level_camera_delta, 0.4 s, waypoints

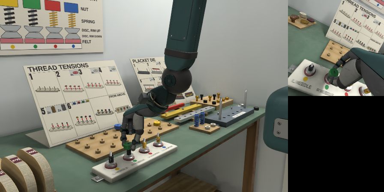R -44 281 690, -22 96 -15, -60 -2 80, 11, tips 12 29 124, 17 65 126, 7 45 62. Camera 341, 0 20 98, 100 0 0

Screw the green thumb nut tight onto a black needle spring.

R501500501500501500514t501490500i499509499m500499506
